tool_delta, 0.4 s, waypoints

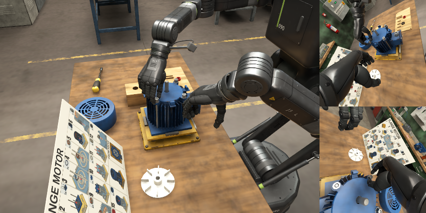R -19 503 654, 0 100 0, -44 0 -90, 11, tips 15 28 124, 15 65 125, 7 44 74, -10 40 66, -21 39 60. L 123 459 503, 0 100 0, 73 0 -69, 59, tips 15 -10 125, 21 -84 126, 4 -84 125, -13 -85 122, -28 -87 109. Base. Camera 702, -1 64 77, 100 1 0

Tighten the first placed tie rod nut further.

R490494500500500514496t500504500i501497500m500500500r500500500l500500499 L500500500500500500501t500500500m500500500r500500500
